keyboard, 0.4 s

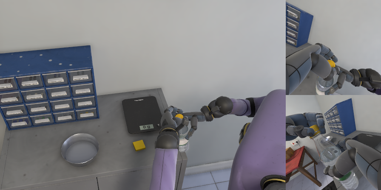R 161 870 724, -48 49 -73, -83 2 56, 50, tips 18 8 106, 26 74 107, 7 74 107. L 156 774 724, 71 41 57, 62 -1 -78, 13, tips 18 -25 103, 26 -54 105, 7 -54 105. Camera 997, 1 68 73, 100 -2 0

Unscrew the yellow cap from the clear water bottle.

R> x15 L> z39 thumb -1 23 2 index 0 -17 2 middle 0 -21 1
